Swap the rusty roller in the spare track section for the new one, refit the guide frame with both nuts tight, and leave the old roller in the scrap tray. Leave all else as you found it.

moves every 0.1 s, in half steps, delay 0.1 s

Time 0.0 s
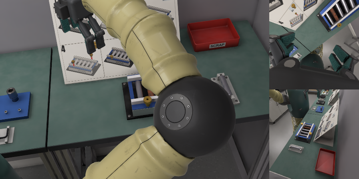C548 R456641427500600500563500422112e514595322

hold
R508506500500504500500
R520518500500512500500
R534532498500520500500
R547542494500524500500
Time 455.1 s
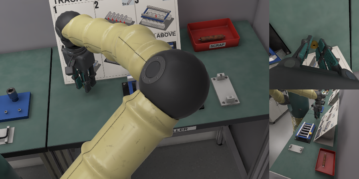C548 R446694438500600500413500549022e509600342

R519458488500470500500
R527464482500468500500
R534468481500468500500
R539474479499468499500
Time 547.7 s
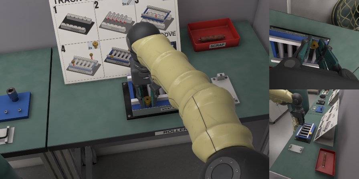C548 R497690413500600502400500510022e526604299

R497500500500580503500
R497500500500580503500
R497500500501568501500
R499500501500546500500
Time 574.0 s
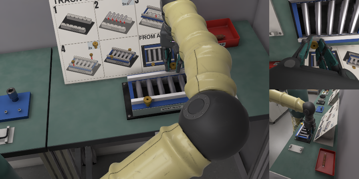C548 R519691449500600500403500525022e524612331

R500498500500510500500
R500498500500510500500
R499498501500510500500
R499498501500510500500
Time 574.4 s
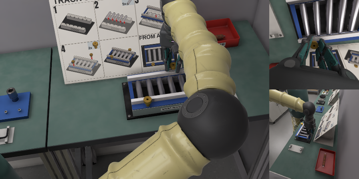C548 R519691449500600500405500530022e524612331

R499498501500508500500
R500498500500508500500
R500498500500510500500
R500498500500510500500
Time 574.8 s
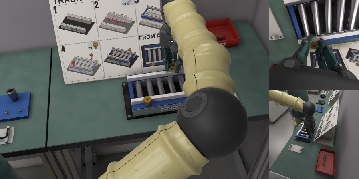C548 R519691449500600500406500534022e523611331

R500498500500510500500
R500500500500500500500
R500500500500496500500
hold
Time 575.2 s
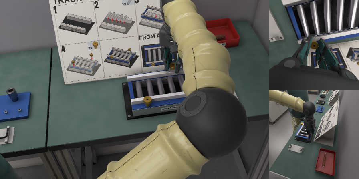C548 R519691449500600500407500536022e523611331

hold
hold
R500500500500498500515
R500500500500500500514
R500500500500500500500
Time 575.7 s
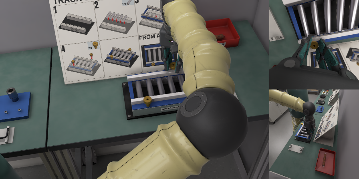C548 R520691449500600500407500536037e523611331

hold
hold
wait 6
R499484501500500500505
R499468501500498500517
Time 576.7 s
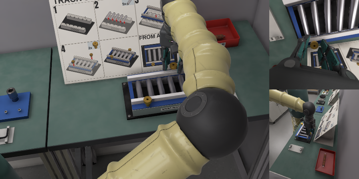C548 R520690449500600500406500535036e523611331

R497454500500494500500
R496450496500490500513
R488448484500486500500
R479450473500482500514
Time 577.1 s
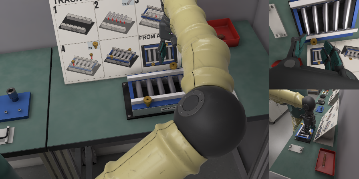C548 R519680449500600500405499530069e522607328

R472452466499482499500
R469454466499480499507
R469458468500480500500
R471462470499480501507
